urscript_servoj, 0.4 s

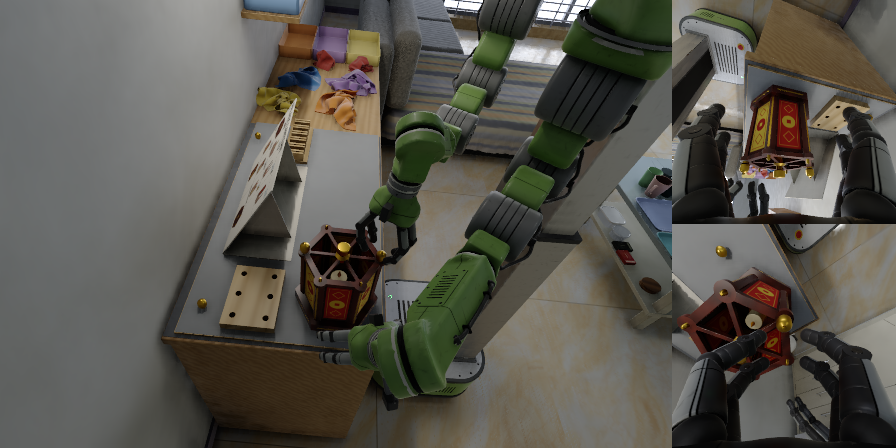R joints -60 12 47 61 122 143 37, 347 255 1057, 10 14 -99, -82 57 0, 37, tips 18 -26 147, 18 26 147, -18 27 147, -18 -26 147. L joints 53 -9 80 29 135 159 -101, 383 436 1005, 11 -48 -87, 97 23 0, 126, tips 18 74 147, 18 -74 147, -18 -74 147, -18 74 147. Torso joints 814. Base. Camera 475 736 1645, -4 -68 -74, -100 -3 8
servoj([-1.0456, 0.2148, 0.8221, 1.0681, 2.1378, 2.5027, 0.6524]) # right
rq_move(181) # right
set_thumb([0.018, -0.026, 0.147]) # right
set_index([0.018, 0.026, 0.147]) # right
set_middle([-0.018, 0.027, 0.147]) # right
set_ring([-0.018, -0.026, 0.147]) # right
servoj([0.9192, -0.1649, 1.3910, 0.5077, 2.3640, 2.7812, -1.7653]) # left
rq_move(0) # left
set_thumb([0.018, 0.074, 0.147]) # left
set_index([0.018, -0.074, 0.147]) # left
set_middle([-0.018, -0.074, 0.147]) # left
set_ring([-0.018, 0.074, 0.147]) # left
set_torso([0.814])
set_base([0.000, 0.000, 0.0000])

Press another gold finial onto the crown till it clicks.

servoj([-0.9794, 0.0826, 0.9500, 1.1099, 2.1052, 2.5819, 0.4949]) # right
set_thumb([0.018, -0.026, 0.146]) # right
servoj([0.9181, -0.1683, 1.3938, 0.5096, 2.3633, 2.7818, -1.7646]) # left
